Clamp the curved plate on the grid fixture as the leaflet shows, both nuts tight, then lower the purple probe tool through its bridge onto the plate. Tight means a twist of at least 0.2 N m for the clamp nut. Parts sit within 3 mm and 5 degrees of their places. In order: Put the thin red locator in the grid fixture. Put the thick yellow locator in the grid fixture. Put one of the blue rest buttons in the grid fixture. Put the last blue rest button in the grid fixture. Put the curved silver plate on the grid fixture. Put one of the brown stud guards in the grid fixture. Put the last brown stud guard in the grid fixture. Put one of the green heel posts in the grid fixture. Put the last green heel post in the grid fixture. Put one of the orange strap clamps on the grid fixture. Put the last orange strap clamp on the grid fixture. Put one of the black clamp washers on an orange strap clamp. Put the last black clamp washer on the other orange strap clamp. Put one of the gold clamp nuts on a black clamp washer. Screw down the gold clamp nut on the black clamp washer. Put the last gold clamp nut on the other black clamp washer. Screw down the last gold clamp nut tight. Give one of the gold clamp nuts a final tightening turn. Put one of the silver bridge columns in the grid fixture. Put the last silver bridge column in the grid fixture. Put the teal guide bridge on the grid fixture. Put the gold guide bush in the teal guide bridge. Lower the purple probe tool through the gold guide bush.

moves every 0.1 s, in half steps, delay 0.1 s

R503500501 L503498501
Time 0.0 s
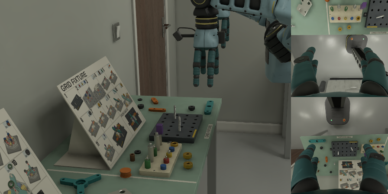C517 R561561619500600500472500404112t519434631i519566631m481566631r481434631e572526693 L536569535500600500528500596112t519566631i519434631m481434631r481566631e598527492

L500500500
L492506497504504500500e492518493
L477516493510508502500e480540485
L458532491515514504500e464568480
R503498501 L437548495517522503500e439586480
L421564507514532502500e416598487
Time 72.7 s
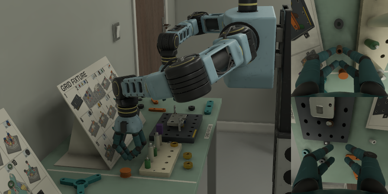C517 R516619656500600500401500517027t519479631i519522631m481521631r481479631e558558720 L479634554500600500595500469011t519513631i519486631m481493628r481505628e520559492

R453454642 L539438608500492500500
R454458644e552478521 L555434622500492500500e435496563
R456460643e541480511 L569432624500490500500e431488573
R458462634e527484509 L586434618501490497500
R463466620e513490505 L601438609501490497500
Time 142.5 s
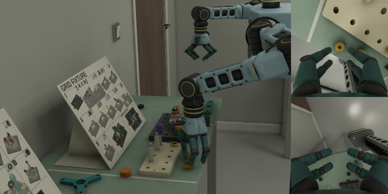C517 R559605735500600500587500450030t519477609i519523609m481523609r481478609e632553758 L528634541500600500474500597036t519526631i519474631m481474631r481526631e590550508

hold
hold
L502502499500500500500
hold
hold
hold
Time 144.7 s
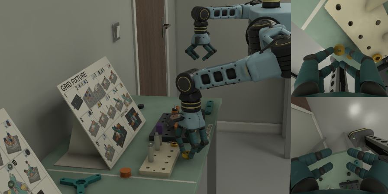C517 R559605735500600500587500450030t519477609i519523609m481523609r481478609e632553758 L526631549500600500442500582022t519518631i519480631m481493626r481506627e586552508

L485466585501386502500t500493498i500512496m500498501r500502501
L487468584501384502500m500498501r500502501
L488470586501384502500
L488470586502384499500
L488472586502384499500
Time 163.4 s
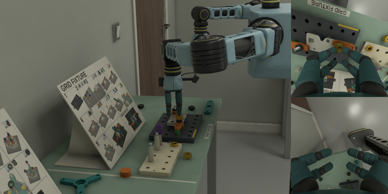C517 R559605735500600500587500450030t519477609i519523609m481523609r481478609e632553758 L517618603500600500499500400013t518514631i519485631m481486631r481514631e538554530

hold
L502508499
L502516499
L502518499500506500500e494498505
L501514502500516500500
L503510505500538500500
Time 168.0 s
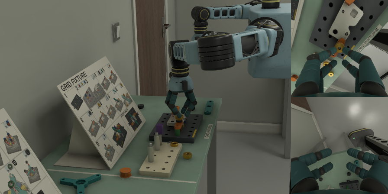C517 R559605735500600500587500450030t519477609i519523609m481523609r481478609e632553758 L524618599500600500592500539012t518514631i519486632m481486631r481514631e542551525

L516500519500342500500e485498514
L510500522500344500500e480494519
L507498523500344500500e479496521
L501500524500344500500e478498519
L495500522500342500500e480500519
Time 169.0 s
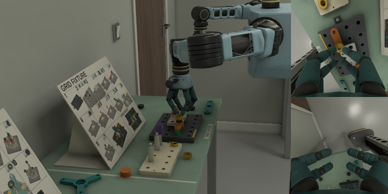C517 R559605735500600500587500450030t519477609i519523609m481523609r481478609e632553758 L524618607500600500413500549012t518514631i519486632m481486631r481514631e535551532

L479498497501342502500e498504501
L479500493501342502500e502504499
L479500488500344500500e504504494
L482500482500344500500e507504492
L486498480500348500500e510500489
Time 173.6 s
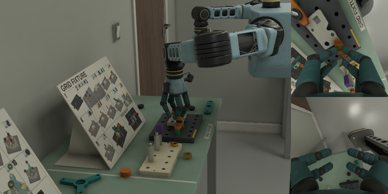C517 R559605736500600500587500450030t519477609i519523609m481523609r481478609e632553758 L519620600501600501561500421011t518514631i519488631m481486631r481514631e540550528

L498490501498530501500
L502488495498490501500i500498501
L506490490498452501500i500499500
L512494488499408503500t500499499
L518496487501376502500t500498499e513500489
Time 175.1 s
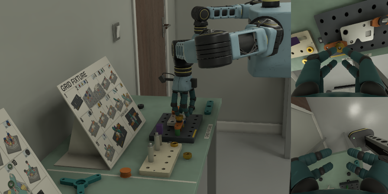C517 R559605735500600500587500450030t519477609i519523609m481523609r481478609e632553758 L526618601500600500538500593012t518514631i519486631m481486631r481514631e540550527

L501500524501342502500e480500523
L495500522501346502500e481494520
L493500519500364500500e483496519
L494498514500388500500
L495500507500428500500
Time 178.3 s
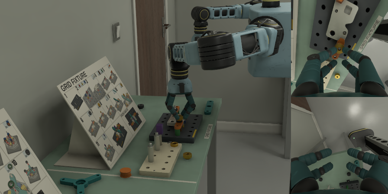C517 R559605735500600500587500450030t519477609i519523609m481523609r481478609e632553758 L522620598500600500600500508012t519514632i519487631m481486631r481514631e542551525

L504480498t500499499i500499500
hold
hold
hold
hold
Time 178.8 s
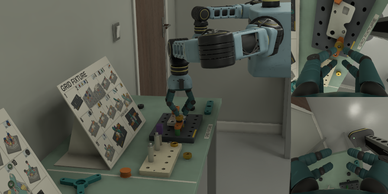C517 R559605735500600500587500450030t519477609i519523609m481523609r481478609e632553758 L523617598500600500600500506013t519515632i519486631m481486631r481514631e542550525

hold
L504478494500496500500t500511499i500488499m500488500r500512500
L504460485500486500500t500512499m500487500r500513500
L506450466500462500500i500490500
L510458446500438500500t500504500i500495500m500495500
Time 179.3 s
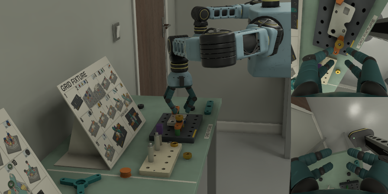C517 R559605735500600500587500450030t519477609i519523609m481523609r481478609e632553758 L523613597500600500599500511032t519525631i519477631m481477631r481524631e543549524

L515482426500414500500
L517504412500396500500
L518526405500388500500
L519540402500384500500e607534455
L520552404500384500500e608536466
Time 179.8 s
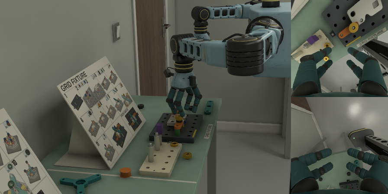C517 R559605735500600500587500450030t519477609i519523609m481523609r481478609e632553758 L525611581500600501573500569037t519527631i519473631m481474631r481527631e558552514

L520558404497384499500e608534470
L518562409497390499500e597528480
L517564416497400499500e585522488
L515562435498422501500
L510552453498444501500
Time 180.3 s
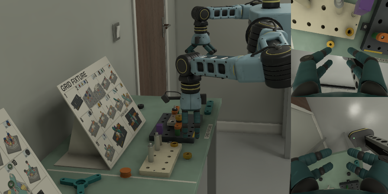C517 R559605735500600500587500450030t519477609i519523609m481523609r481478609e632553758 L529624563500600501504499600037t519527631i519473631m481474631r481527631e580559508

L507540472
L505530487498486501500
L503520496
L502512499
L502506499500500500500
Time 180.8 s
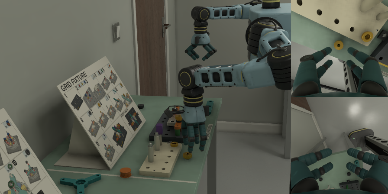C517 R559605735500600500587500450030t519477609i519523609m481523609r481478609e632553758 L529631558500600500485500599037t519527631i519473631m481474631r481527631e585559508

L502502499
hold
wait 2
L501502497
L500506496501500502500
L500518496
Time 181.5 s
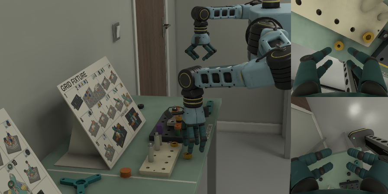C517 R559605735500600500587500450030t519477609i519523609m481523609r481478609e632553758 L529632558500600500485500599037t519527631i519473631m481474631r481527631e584559508

L501530497
L502532499
L502526499
L502516499
hold
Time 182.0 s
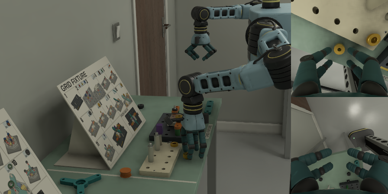C517 R559605735500600500587500450030t519477609i519523609m481523609r481478609e632553758 L529637558500600500485500599037t519527631i519473631m481474631r481527631e583559508

hold
hold
hold
L502500499t500490500i500505500m500505500r500490500
L501502497
Lt500495500i500505500r500495500
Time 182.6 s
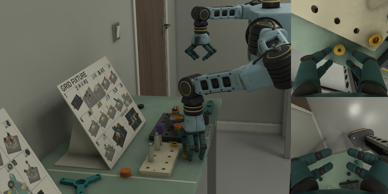C517 R559605735500600500587500450030t519477609i519523609m481523609r481478609e632553758 L529638557500600500485500599030t519522631i519475631m481476631r481523631e582559508

Lt500501500i500505500m500505500r500497500
Li500501500r500498500
Lt500497499i500503499m500502499r500497499
Lt500493498i500509497m500507498r500492497
L503498501t500489497i500515495m500512496r500486495
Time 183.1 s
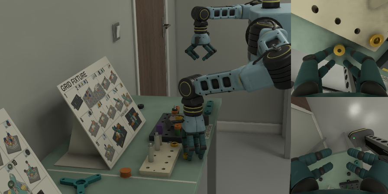C517 R559605735500600500587500450030t519477609i519523609m481523609r481478609e632553758 L529638557500600500485500599025t519520631i519479631m481481630r481517631e582559508

L503486501t500489496i500516494m500513495r500487494
L502468504500496500500t500489496i500517494r500490496
L499448521500480500500m500505498
L494434543500458500500t500490497r500497499
L489430570500430500500i500518494
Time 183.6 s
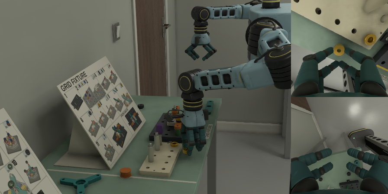C517 R559605735500600500587500450030t519477609i519523609m481523609r481478609e632553758 L529633559500600500479500598022t519518630i519480631m481492627r481505626e583559508

L484432590500408500500
L483440604500396500500i500517494r500497499
L482446611502390499500
Re502500499 L483454612502386499500i500515495m500502500r500498500e373462550
L483458612502386499500t500490497
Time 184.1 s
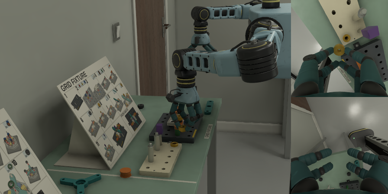C517 R559605735500600500587500450030t519477609i519523609m481523609r481478609e632553758 L525620578499600500423500564022t519518631i519480631m481492627r481505626e565555511

L484462610500386500500t500491497i500514495m500501499r500499499
L484466610502386499500i500513496r500499500
L482470611502386499500t500492498i500512496m500500499r500501500
L483474612503386501500m500499500e410464594
L481478613503386501500e420464601
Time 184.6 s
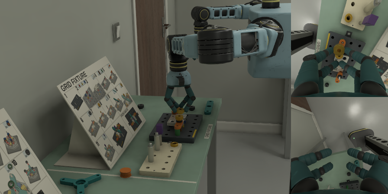C517 R559605735500600500587500450030t519477609i519523609m481523609r481478609e632553758 L521613601500600499401500489022t519518631i519480631m481491627r481506627e542547526

L481482613503386501500e430468603
L482488611503386501500e440478605
L482494611503386501500e448484608
L483504604503394501500t500493498i500511497m500499501r500501501e457492600
L484514592503404501500e467498592
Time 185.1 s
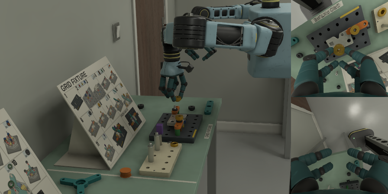C517 R559605735500600500587500450030t519477609i519523609m481523609r481478609e632553758 L518610624500600499439499421022t519518631i519480631m481491627r481506627e527541548

L488526568503428501500
L492536544503452501500t500494498i500510497r500501500
L497534521503474501500m500499500r500502500
L499528507t500495499i500509498m500498501r500502501
L500518500
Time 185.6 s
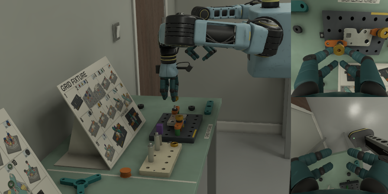C517 R559605736500600500587500450030t519477609i519523609m481523609r481478609e632553758 L516616636501600499476499403023t519518631i519479631m481489628r481508628e522542562

L501512497t500494498i500511497m500499500
Li500509497
Lt500495498i500508497m500499500r500501500
Lt500496499i500507498m500498501
Lt500495499i500509498m500499501
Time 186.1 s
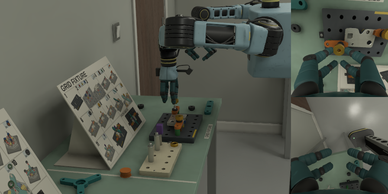C517 R559605736500600500587500450030t519477609i519523609m481523609r481478609e632553758 L516618636500600500477500403023t519518631i519479631m481488629r481510629e521543562

Lt500493498i500512496m500502499r500497499
Lm500503499
Li500511497m500502499r500498499
Lt500494498i500509497r500501500
Lt500495498i500508497m500498500
Li500508498m500498501r500502501
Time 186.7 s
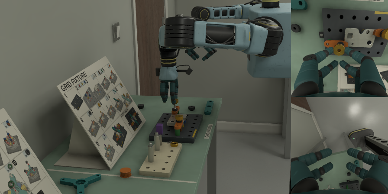C517 R559605736500600500587500450030t519477609i519523609m481523609r481478609e632553758 L516618636500600500477500403023t519518631i519479631m481489628r481508628e521543562

hold
Lt500493498i500513496m500503499r500497499
L500500496t500492497i500515495m500505498r500495498
Lt500491497m500505498
Li500513495r500498499
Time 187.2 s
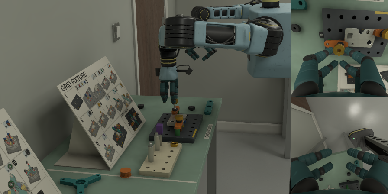C517 R559605736500600500587500450030t519477609i519523609m481523609r481478609e632553758 L516618636500600500477500403022t519518631i519479631m481490628r481507628e521543562

Lt500492498i500513496m500501500
Lt500493498i500512496m500499500r500501500
Li500511497m500499501r500501501
Lm500498501r500502501
L503500496t500494498i500510497m500498501r500502501
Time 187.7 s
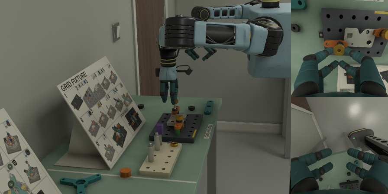C517 R559605736500600500587500450030t519477609i519523609m481523609r481478609e632553758 L516618636500600500477500403022t519518631i519479631m481491628r481507627e522543562

L502502495m500498501r500502501
L502506495t500495499i500509498m500498501
L502510495
L502512495r500501500
L503512496i500508497m500498500r500502500
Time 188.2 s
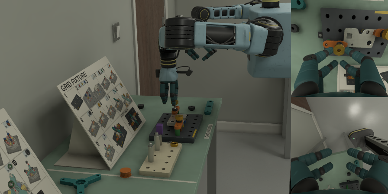C517 R559605736500600500587500450030t519477609i519523609m481523609r481478609e632553758 L516619636500600500477500403023t519518631i519479631m481488629r481509629e522544562

Lt500496499i500507498m500497501r500503501
L501504497i500506498m500497501r500503501
hold
Li500507498m500500499r500501500
Lt500495499i500509498r500499500
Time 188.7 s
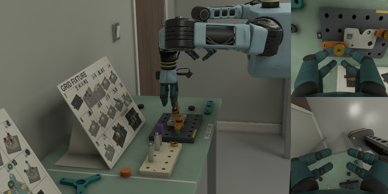C517 R559605736500600500587500450030t519477609i519523609m481523609r481478609e632553758 L516621635500600500477500403023t519518631i519479631m481486629r481512629e521544562

Lt500494498i500509497m500502499r500498499
Li500510497m500503500r500497499
L502504499i500509497m500502500
L502508499
Lr500500501
Li500508498m500499500r500501500
Li500507498
Lt500495498r500501500
hold
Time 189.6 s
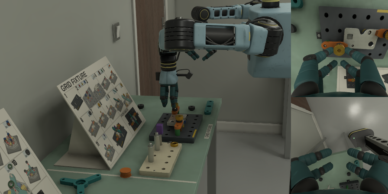C517 R559605735500600500587500450030t519477609i519523609m481523609r481478609e632553758 L515622635500600500477500403023t519518631i519480631m481487629r481510629e521545562

Lt500493498i500510497m500502499r500498499
L502500499500510500500t500490497i500514496m500506498r500494498
L504500503500528500500t500489497i500516495m500507497r500493497
L505500506500560500500
L510500511501596502500t500491497i500513495m500501499r500499499
L515500513501624502500t500492498i500511497m500499501r500501501
L520500513500638500500t500493498i500510497m500497501r500503501e497500517
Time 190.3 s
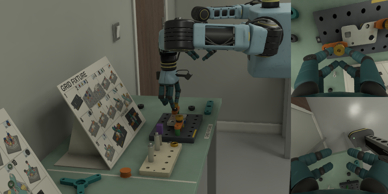C517 R559605735500600500587500450030t519477609i519523609m481523609r481478609e632553758 L516622637500600500451500413022t519518631i519480631m481492627r481506627e521545563

L522500509500644500500t500494498i500509497m500497501e498500514
L525500506500646500500i500508498m500497502r500503502e498502510
L527500500500646500500t500495498m500497501r500503501e499502503
L527500496500646500500t500493498i500509497m500499500r500501500e500500500
L524502490500646500500e501498497
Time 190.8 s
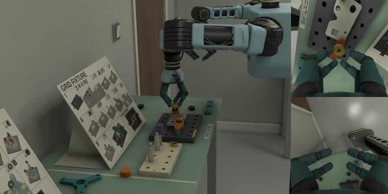C517 R559605736500600500587500450030t519477609i519523609m481523609r481478609e633553758 L520622639500600500400500495023t519518631i519480631m481488629r481509629e521546565

L523500487500646500500t500491498i500511497m500503499r500497499
L520500481500646500500t500490497i500513496m500505498r500495498
L518500478500646500500i500514495m500505498r500495498
L512500474500646500500t500491497i500512496m500502499r500498499
L508500474499644498500t500492498i500510497m500499501r500501501
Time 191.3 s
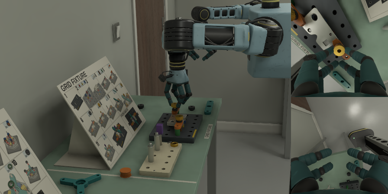C517 R559605736500600500587500450030t519477609i519523609m481523609r481478609e632553758 L524622637499600500445500583022t519518631i519480631m481491627r481506627e521546563

L502500472499644498500i500509497m500497501r500503501e505500478
L498500472500644500500t500493498i500508498m500497501r500503501e506500480
L494500474500646500500t500494498i500507498m500497501r500503501e506498480
L489502477500646500500i500506498m500497501r500503501e506496480
L483502479500646500500i500507498m500498501r500502501
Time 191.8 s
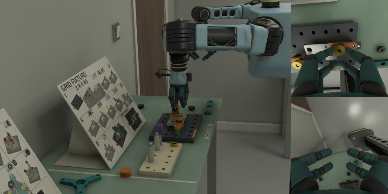C517 R559605736500600500587500450030t519477609i519523609m481523609r481478609e632553758 L525622633500600500543500590023t519519631i519480631m481489628r481509628e522546559

L481500483500646500500t500492498i500509498m500501500r500499500
L478500486500646500500t500491498i500512497m500504499r500496499
L476500492500646500500t500491497i500512496m500505498r500495498
L477500498500646500500i500511497m500502499r500498499
L477502502500644500500t499493498i500508498m500498501r500502501e497498508
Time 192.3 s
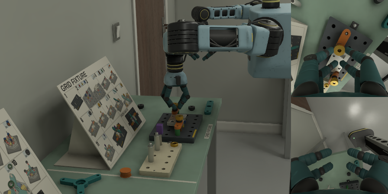C517 R559605736500600500587500450030t519477609i519523609m481523609r481478609e632553758 L521622630500600500600500509022t519519631i519480631m481490628r481507628e523546556

L479500508501644502500t499494498i500506498m500496501r500504501
L481500511501646502500m500495502r500505502
L486500513501638502500i500505498
L489500514500620500500i500508498m500500501r500500501
L494500512500590500500t500492498i500511497m500504499r500496499
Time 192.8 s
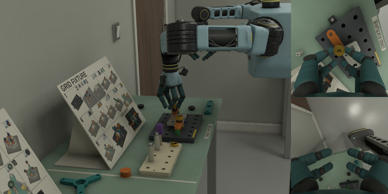C517 R559605735500600500587500450030t519477609i519523609m481523609r481478609e632553758 L517622631500600500559500419023t518518631i519479631m481486629r481511629e522547558

L496500506500552500500i500512496m500505498r500495498
L498500501501524502500i500511497
Lt500493498i500509498m500499500r500501500
L501500497t500494498i500507498m500497501r500503501
Lt500495499i500506499m500495502r500505502
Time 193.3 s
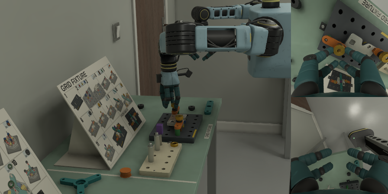C517 R559605735500600500587500450030t519477609i519523609m481523609r481478609e632553758 L516622633500600500523500403022t519518631i519480631m481490628r481507628e522547559

Lt500497499i500504499m500497501r500503501
L501498497500496500500t500499500i500502500m500501500r500499500
L501494497500488500500t500501500i500499500m500502499r500498499
L504482494500468500500t500503500i500497500m500499499r500501499
L504472489500442500500t500505500i500495500m500496500r500504500e505482491
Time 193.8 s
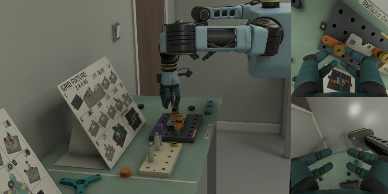C517 R559605736500600500587500450030t519477609i519523609m481523609r481478609e632553758 L516622633500600500525500403025t519519631i519478632m481488629r481510629e522547559

L510472484500406500500t500508499i500493499m500489501r500514501e506480486
L515482481500376500500t500505500i500497500m500489502r500514502e506484486
L520494481500356500500m500491502r500511502e506490488
L522498485500348500500m500494501r500507501
L524500490500346500500
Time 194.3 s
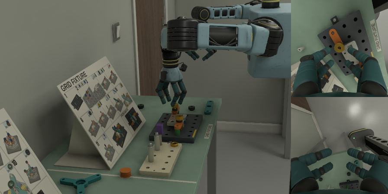C517 R559605735500600500587500450030t519477609i519523609m481523609r481478609e632553758 L517618631500600500579500439038t519527631i519473631m481477630r481523630e523544556

L525498497500344500500
L525500501500344500500i500500499e499494503
L525500506500344500500e498490510
L523500511500344500500
L520500515500344500500
